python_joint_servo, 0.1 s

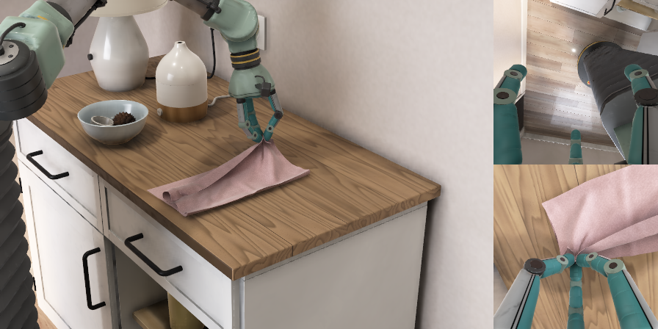R joints 111 6 128 82 33 56 11, 473 -547 64, -8 -21 -98, 0 98 -21, 3, tips 0 -10 145, 8 5 145, -8 5 145. L joints 117 38 -78 124 -99 125 -42, 331 148 298, 0 0 -100, 0 -100 0, 142, tips 0 82 147, 71 -41 147, -71 -41 147. Torso joints 299. Camera -1073 -762 757, 89 14 -44, 15 -99 0
right.servo_j([1.932, 0.103, 2.226, 1.424, 0.580, 0.975, 0.196])
right.gripper.move(0.003)
right.move_thumb(0.000, -0.010, 0.145)
right.move_index(0.008, 0.005, 0.145)
right.move_middle(-0.008, 0.005, 0.145)
left.servo_j([2.048, 0.667, -1.362, 2.169, -1.734, 2.179, -0.736])
left.gripper.move(0.142)
left.move_thumb(0.000, 0.082, 0.147)
left.move_index(0.071, -0.041, 0.147)
left.move_middle(-0.071, -0.041, 0.147)
torso.move(0.299)

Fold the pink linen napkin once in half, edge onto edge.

right.servo_j([1.792, 0.058, 2.160, 1.246, 0.422, 1.137, 0.279])
right.gripper.move(0.002)
right.move_thumb(0.000, -0.009, 0.145)
right.move_index(0.007, 0.004, 0.144)
right.move_middle(-0.007, 0.005, 0.144)
